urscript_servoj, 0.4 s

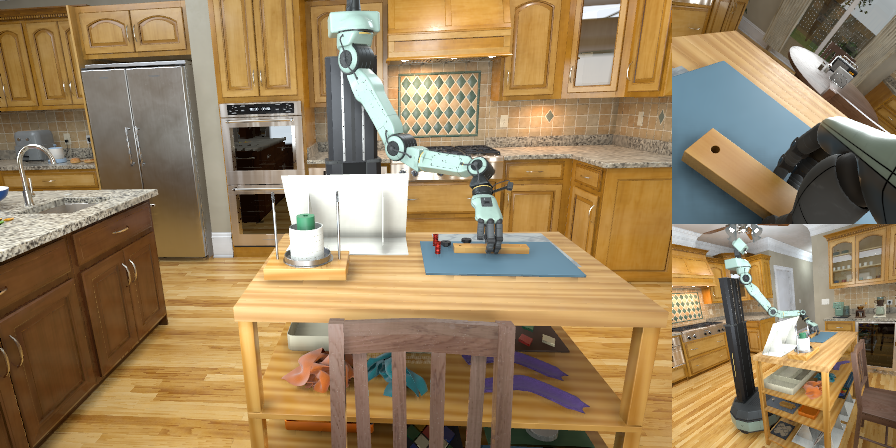R joints -40 28 58 -31 -65 60, 639 353 29, 0 0 -100, 98 -21 0, 39, tips 20 26 149, 31 84 151, 8 85 151, -14 48 80. Torso joints 842. Base. Camera 1943 -246 496, -96 7 -27, 9 100 -3
servoj([-0.6904, 0.4953, 1.0167, -0.5425, -1.1386, 1.0403])
rq_move(168)
set_thumb([0.020, 0.026, 0.149])
set_index([0.031, 0.084, 0.151])
set_middle([0.008, 0.085, 0.151])
set_ring([-0.014, 0.048, 0.080])
set_torso([0.842])
set_base([0.000, 0.000, 0.0000])

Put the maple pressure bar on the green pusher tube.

servoj([-0.6842, 0.4823, 1.0628, -0.5329, -1.1634, 1.0159])
rq_move(209)
set_thumb([0.023, 0.064, 0.136])
set_index([0.029, 0.066, 0.145])
set_middle([0.007, 0.066, 0.143])
set_ring([-0.014, 0.048, 0.074])
set_base([0.000, 0.000, -0.0004])
